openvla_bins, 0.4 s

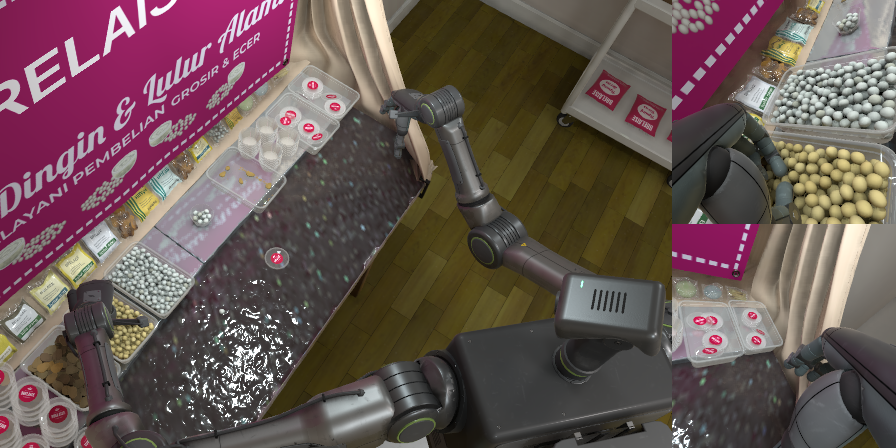R 138 -229 1792, -24 54 81, -18 -84 51, 114, tips 18 -13 147, 25 124 148, 5 125 149, -15 125 145, -33 123 122. L -501 206 1599, -16 53 84, 23 84 -49, 0, tips 21 -41 127, 22 -66 129, 8 -52 83, -12 -49 74, -26 -47 67. Camera 2327, 16 -52 -84

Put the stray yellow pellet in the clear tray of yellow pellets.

128 128 128 128 128 128 255 128 128 128 128 128 128 128 128 128 128 128 128 128 128 128 128 128 128 128 128 128 29 128 133 128 127 121 128 128 128 130 128 129 130 128 128 130
